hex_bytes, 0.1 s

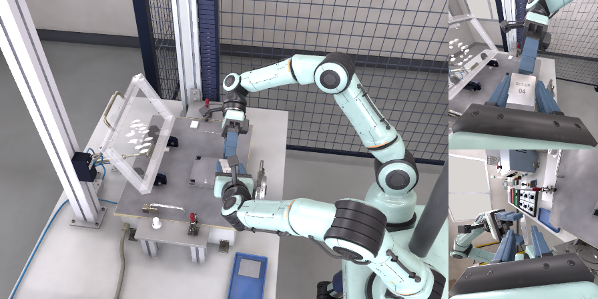R 10 889 811, -10 40 -91, -16 90 41, 34. L 10 894 769, -9 38 92, 99 16 3, 52. Camera 1184, 0 73 69, 100 0 0

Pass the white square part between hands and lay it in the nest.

73A7C07D6800800800A3B8007A98D579E78B7E98E5
